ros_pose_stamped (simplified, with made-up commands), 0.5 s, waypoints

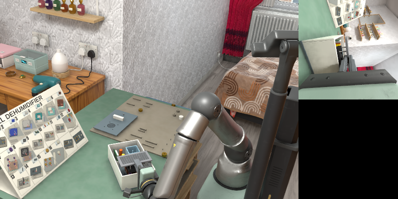R 354 309 101, 75 -66 0, 0 0 100, 5. Base. Camera -121 1188 921, 39 -79 -47, -88 -47 5
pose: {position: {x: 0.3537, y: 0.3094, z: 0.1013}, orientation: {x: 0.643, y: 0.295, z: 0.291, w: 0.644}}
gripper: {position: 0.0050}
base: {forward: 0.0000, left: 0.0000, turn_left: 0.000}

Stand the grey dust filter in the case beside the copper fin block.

pose: {position: {x: 0.3542, y: 0.3090, z: 0.1250}, orientation: {x: 0.673, y: 0.314, z: 0.272, w: 0.612}}
gripper: {position: 0.0001}
base: {forward: 0.0000, left: 0.0003, turn_left: 0.000}
